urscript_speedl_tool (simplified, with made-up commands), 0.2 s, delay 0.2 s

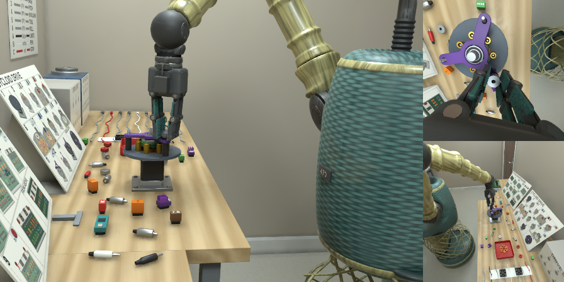R -96 221 1012, -1 100 -1, 96 1 -27, 22. Camera 375, 1 23 97, 100 -5 0

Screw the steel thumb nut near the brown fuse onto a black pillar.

speedl(in_tool([0.000, 0.000, 0.000, -0.02, -0.02, 0.02]), a=5)
rq_move(170)
